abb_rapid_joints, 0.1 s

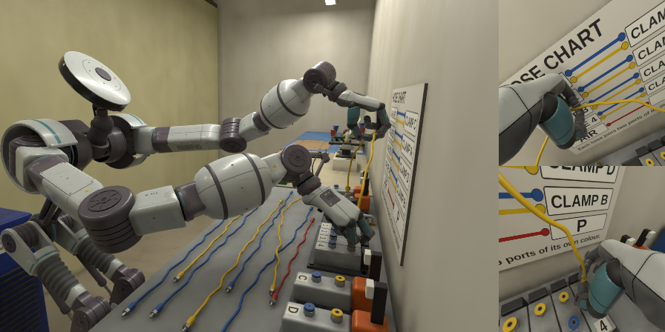R joints 115 24 -65 70 37 -79 94, 1053 -121 74, 31 31 -90, 70 -71 -1, 0, tips 25 44 133, 32 69 135, 9 55 79. L joints 128 12 -49 50 37 -75 26, 1089 93 308, 26 0 -97, -97 0 -26, 0, tips 23 -50 134, 28 -64 136, 9 -56 79. Torso joints 280. Base. Camera 1027 -892 433, -30 93 -22, 95 32 1
T_ROB_R: MoveAbsJ [114.9,24.2,-65.4,69.7,37.3,-78.8,94.1], vmax, fine, tool0;
T_ROB_R: g_MoveTo 0.0;
T_ROB_R: Set_thumb [25.5,43.5,132.7];
T_ROB_R: Set_index [32.5,68.8,134.8];
T_ROB_R: Set_middle [8.7,55.4,78.8];
T_ROB_L: MoveAbsJ [127.9,11.7,-48.8,49.7,37.5,-75.0,26.2], vmax, fine, tool0;
T_ROB_L: g_MoveTo 0.0;
T_ROB_L: Set_thumb [23.4,-50.0,133.9];
T_ROB_L: Set_index [27.9,-64.3,135.9];
T_ROB_L: Set_middle [8.8,-55.8,78.5];
Set_torso [279.7];
Set_base [0.0,0.0,0.0];

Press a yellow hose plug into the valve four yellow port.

T_ROB_R: MoveAbsJ [115.0,24.2,-65.4,69.8,37.3,-79.0,94.1], vmax, fine, tool0;
T_ROB_R: Set_thumb [29.5,55.5,127.6];
T_ROB_R: Set_index [30.5,53.8,124.7];
T_ROB_R: Set_middle [8.8,54.6,79.3];
T_ROB_L: MoveAbsJ [127.9,11.8,-48.7,49.8,37.5,-75.1,26.3], vmax, fine, tool0;
T_ROB_L: g_MoveTo 0.5;
T_ROB_L: Set_thumb [24.4,-56.7,130.0];
T_ROB_L: Set_index [29.3,-56.9,131.7];
T_ROB_L: Set_middle [8.9,-56.3,78.9];
Set_base [0.0,0.1,0.0];
